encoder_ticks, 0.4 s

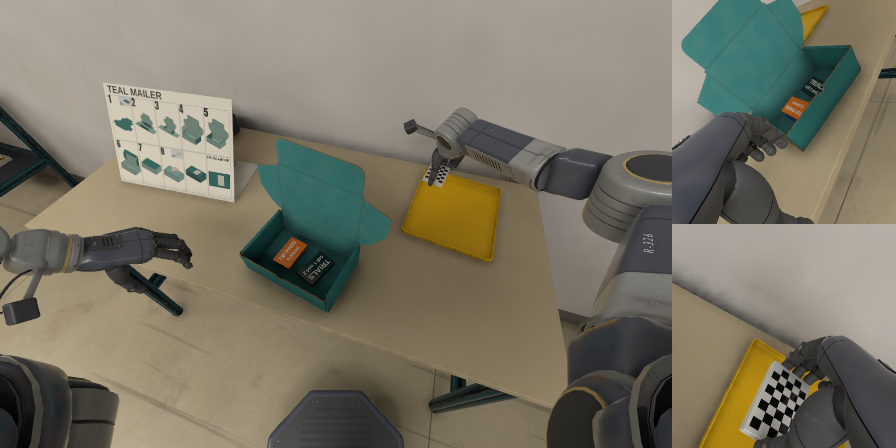R joints 29 88 -107 51 64 -55 66, 707 -288 968, 1 0 -100, 88 -48 1, 74, tips 16 4 125, 21 92 125, 4 93 125, -13 92 121, -27 88 109. L joints 104 75 -90 107 113 -70 -60, 354 336 1017, 7 -10 -99, -56 82 -12, 76, tips 15 -1 124, 21 -92 125, 4 -93 125, -13 -93 121, -28 -94 107. Torso joints 638. Base. Head 0 52. Camera 109 1 1492, 61 0 -79, 0 -100 0
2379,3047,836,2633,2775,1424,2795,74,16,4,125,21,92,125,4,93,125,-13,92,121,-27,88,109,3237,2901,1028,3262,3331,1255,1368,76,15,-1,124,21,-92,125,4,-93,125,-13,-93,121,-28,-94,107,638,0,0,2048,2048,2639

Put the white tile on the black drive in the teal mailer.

2528,3126,811,3043,2688,1314,3044,59,18,44,118,20,71,125,4,82,124,-12,88,122,-27,90,109,3236,2902,1029,3261,3331,1255,1368,76,15,-1,124,21,-92,125,4,-93,125,-13,-93,121,-28,-94,108,637,0,0,2048,2048,2639
